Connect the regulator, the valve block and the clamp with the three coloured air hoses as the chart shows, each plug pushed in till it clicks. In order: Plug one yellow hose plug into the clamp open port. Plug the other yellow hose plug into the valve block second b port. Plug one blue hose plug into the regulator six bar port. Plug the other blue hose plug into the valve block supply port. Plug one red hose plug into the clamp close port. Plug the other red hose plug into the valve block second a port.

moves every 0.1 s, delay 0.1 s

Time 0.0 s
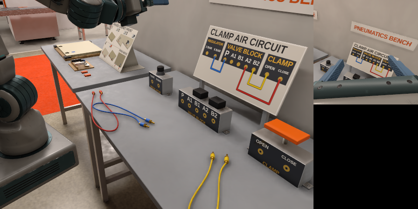C527 R496524450565506576573467441110e377489417

hold
B505500494
B517500479
B531499460
R503502502 B539498449
B537498452
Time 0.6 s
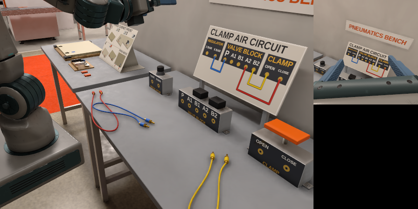C527 R507524446571506570568467434110e385489425

B525499470
hold
R497498499
hold
hold
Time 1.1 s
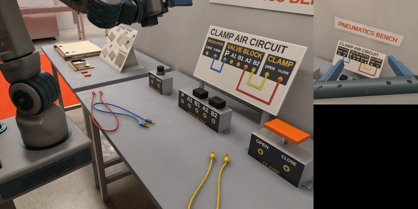C527 R513524444575506566564467430110e391489429

hold
hold
hold
hold
R502503500497500499460
R503507499494499498460
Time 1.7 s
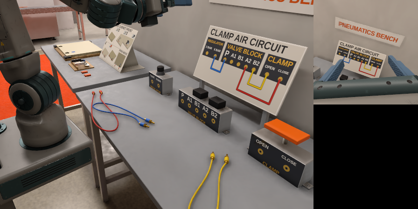C527 R514524444575506566564467431110e391489429

R505514498490498496460
R508519496486497494460
R509522496483497493500
R510523496482497492500
R509524496482496492500
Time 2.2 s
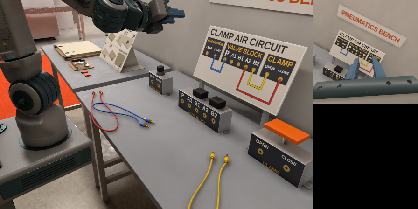C527 R517532443573515567563447443031e398488428

R510524496482495493500
R510524496482495493500
R509525496482494493500
R509525496482494492500
R510524496482494492500
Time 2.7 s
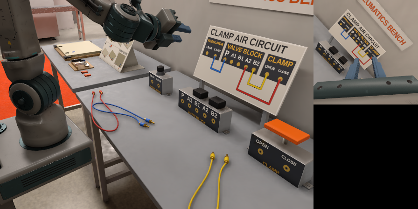C527 R521544441570526566559426467031e405488426

R510524496482493493500
R509524496482492493500
R509524496482492493500
R509524496483492493500
R509524496483491493500
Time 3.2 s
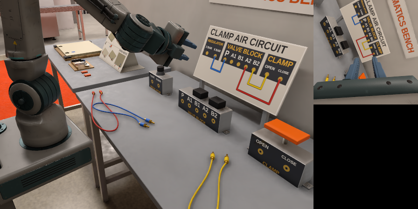C527 R526556438566538565550413500031e415488424

R509525495483491493500
R509524495484490493500
R509523495484490494500
R509524495484489494500
R510524496484489494500
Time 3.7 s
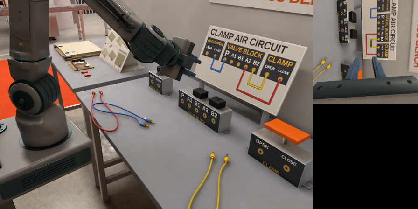C527 R531569436561550562537413534031e425490422

R509524496484489494500
R509523495485488493500
R509524495485487494500
R509524495485487494500
R509524496485487494500
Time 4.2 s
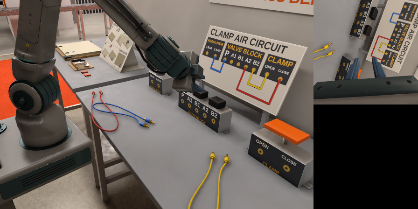C527 R536582433553561558515425565031e438494420

R508523496486487494500
R509524495486486495500
R509524495487486495500
R509524495487485495500
R509523495487485495500
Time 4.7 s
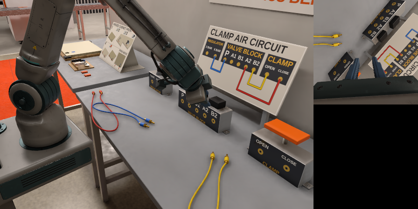C527 R540594431546570555493442581031e447498419

R509523495487485496500
R509523495488485496500
R509523495488484496500
R509524495489483496500
R509524495489483496500
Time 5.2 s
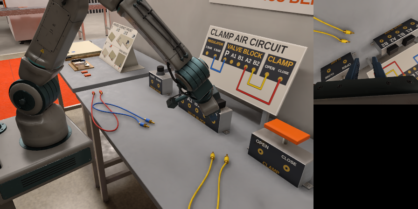C527 R545606429538578550466462586031e457504418

R509523495489483496500
R509522495489483497500
R508523495490483497500
R508524495491483497500
R509523495491482497500
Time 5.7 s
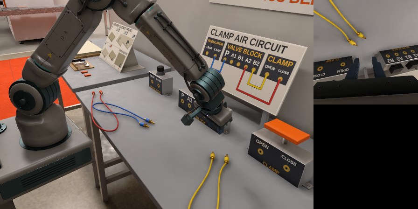C527 R550618426528585544438481576031e467511418

R509523495491482498500
R509523495491482498500
R510522494492481498500
R511520494492481498500
R513518494493482499500
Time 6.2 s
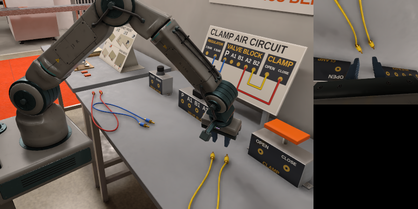C527 R555631423517591538414495551031e479523418

R513515494494484499500
R511511495495488499500
R507506496497492499500
R504502498498496500500
R501501499
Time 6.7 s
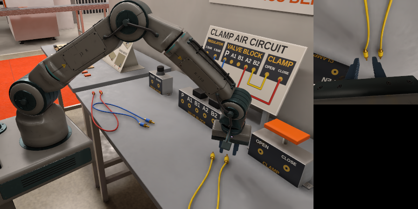C527 R560637421511594533405500531031e484530418

R500500500500500500500
hold
hold
R501504503
R501510506
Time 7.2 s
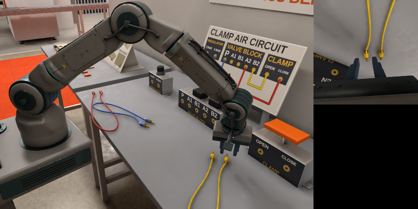C527 R560637420510594533405500531031e484530418

R502518509501499500500
R502523510
R503524509
R502521508
R501515506500500499500
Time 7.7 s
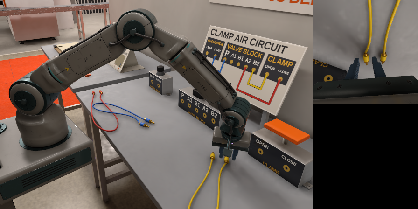C527 R561647425510594534405499530031e488537418

R501509503
R501503501
hold
R500500500500500500469
hold
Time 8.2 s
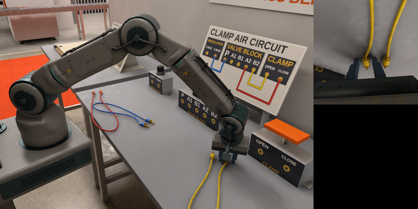C527 R562651426511594534405500530031e489538418

hold
hold
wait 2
R500495500
R500490500
R502485499499503500500
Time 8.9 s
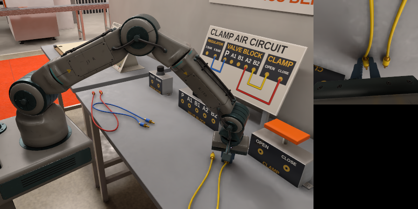C527 R562649426511594534405500530014e488537419

R504483498499506499500
R507483496498510499500
R510484494497514498500
R512489493497517498500
R514494492497519497500
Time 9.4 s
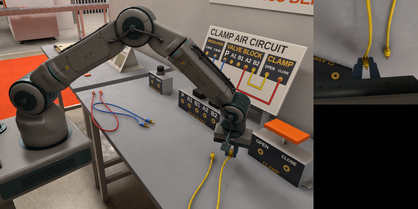C527 R565641424517594528411503545014e486532422

R514497491498520496500
R514498492498520495500
R514499492498520495500
R514501494499519495500
R513503495500517495500
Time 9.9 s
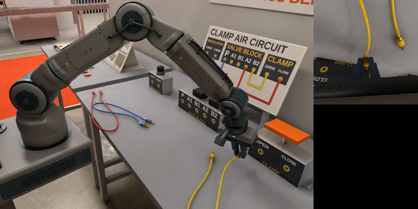C527 R572640419531594516433510573014e485532428

R511503496500515496500
R508502498500511497500
R506501500500507498500
hold
hold
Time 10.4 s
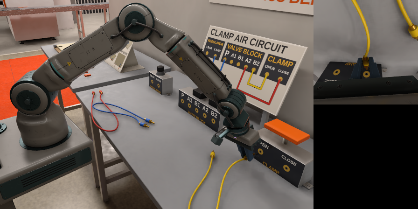C527 R577642418539592509449513585014e486533431

hold
hold
hold
R500500501
hold
hold
R499500500
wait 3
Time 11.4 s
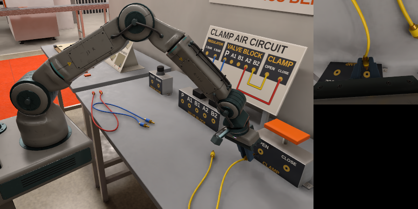C527 R576642418539592509449513585014e486533431

R502500501
R504499503500501499500
R507499505
R510499506
R511500506499500500500
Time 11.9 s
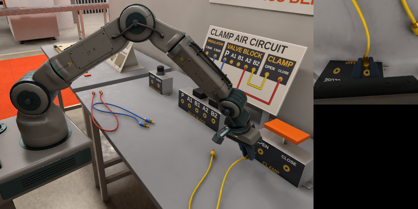C527 R579642420539592509450513586014e487535432

R511500506499501500500
R510499506
R509499506
R509499506
R509499507
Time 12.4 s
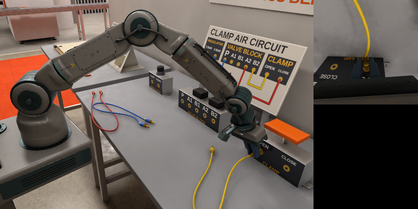C527 R584642422539592508451513586014e489539435

R510499509
R510498509
R511498510
R513498511
R513498512
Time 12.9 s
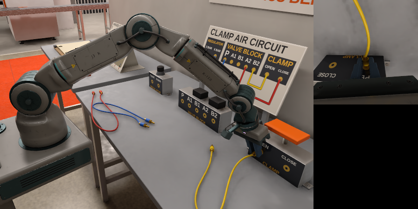C527 R585642423537593507451513586014e490541437

R514498512
R514498512501499496500
R513498512
R510499508e499499501
R506499505e499496498
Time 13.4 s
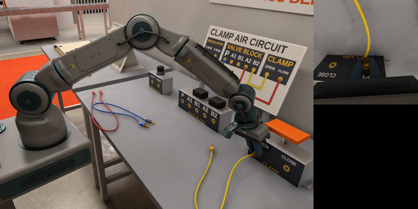C527 R585642423537593506451514586014e490541438

R503499503e498495496
R502499502e499496495
R502499502e499498496
R502499502e500499497
R502499502e500500498
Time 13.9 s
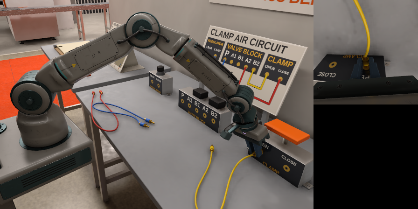C527 R585642423539592507451514586014e490540437

R502499502501500499500
hold
hold
R502499503
R504499504
R506498506
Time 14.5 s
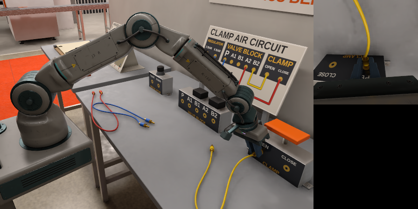C527 R585642423539592507451514586014e490540437

R509498508
R511498510
R513498512
R515498513
R516498514
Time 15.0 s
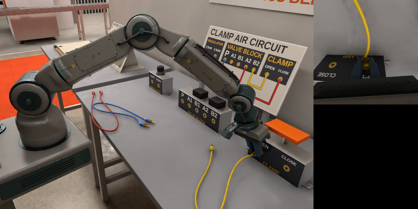C527 R585642424537593507451513586014e490542438

R516498514
R515498513502499496500
R510499509
R505499504
R502499502
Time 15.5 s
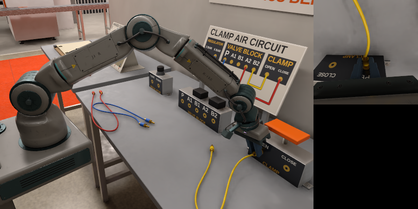C527 R585642424537592507451514586014e490542438

R500499501
R500499501
hold
R500499501
R500499501
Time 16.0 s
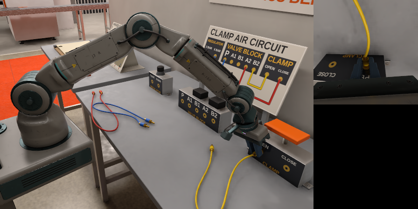C527 R586642424539592507451514586014e490540437

hold
R500498501500500500500
R501498502
R503498503
R505498505
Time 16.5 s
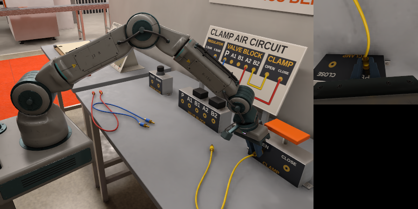C527 R586642424539592508451514586014e490541437

R508498509
R511498510
R513498512
R513498513
R514498514
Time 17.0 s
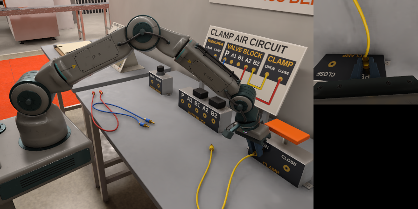C527 R586642424537593507451513586014e491543438

R514498514
R513498513
R508498508502499496500
R502499503
R499499500
